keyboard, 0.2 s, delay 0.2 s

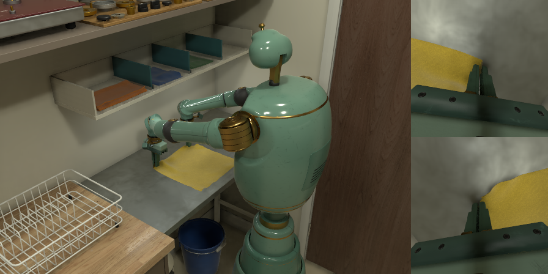R -96 1040 1841, 3 100 4, 79 0 -61, 2. L -245 1038 1651, -3 100 -4, -79 0 61, 5. Base. Camera 1919, 0 48 88, 100 1 0

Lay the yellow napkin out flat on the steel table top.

R> a2 r2 w2 z37 L> a3 r2 w1 l1 z34
